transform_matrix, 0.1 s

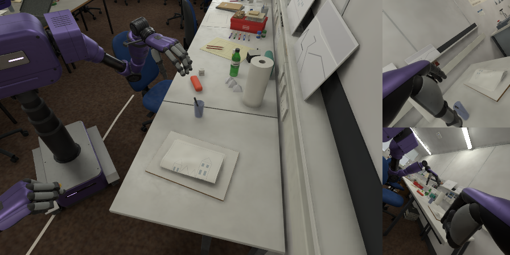R 790 54 133, -10 69 -72, -10 71 69, 0, tips 37 77 141, 30 82 217, 11 76 130, -17 70 116, -39 68 105. L 476 775 283, 49 16 -85, -82 -23 -52, 160, tips 26 12 218, 37 -175 219, 7 -175 220, -22 -176 213, -47 -169 186. Camera 1433 297 977, -58 36 -73, 53 85 0
right matrix: -0.989 -0.102 -0.103 0.790 -0.145 0.712 0.687 0.054 0.004 0.695 -0.719 0.133; gripper: 0.000; thumb: 0.037 0.077 0.141; index: 0.030 0.082 0.217; middle: 0.011 0.076 0.130; ring: -0.017 0.070 0.116; little: -0.039 0.068 0.105
left matrix: 0.279 -0.823 0.495 0.476 -0.960 -0.231 0.157 0.775 -0.015 -0.519 -0.855 0.283; gripper: 0.160; thumb: 0.026 0.012 0.218; index: 0.037 -0.175 0.219; middle: 0.007 -0.175 0.220; ring: -0.022 -0.176 0.213; little: -0.047 -0.169 0.186

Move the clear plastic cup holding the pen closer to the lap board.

right matrix: -0.990 -0.101 -0.100 0.790 -0.142 0.713 0.687 0.054 0.002 0.694 -0.720 0.132; index: 0.030 0.084 0.218
left matrix: 0.262 -0.836 0.482 0.471 -0.965 -0.226 0.132 0.768 -0.002 -0.500 -0.866 0.283; thumb: 0.026 0.011 0.218; little: -0.049 -0.176 0.182
